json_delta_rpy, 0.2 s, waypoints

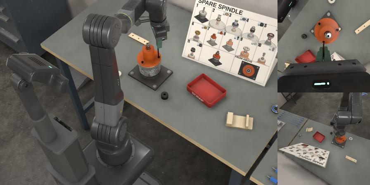R 491 85 202, -1 1 -100, 61 79 0, 4. Base. Camera -405 -671 1349, 43 45 -78, 64 -77 -9

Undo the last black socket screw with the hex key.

{"arm": {"position": {"x": -2.2, "y": -1.7, "z": 0.5}, "rotation": {"roll": 0.0, "pitch": 0.0, "yaw": -29.5}, "grip": 0.00}}
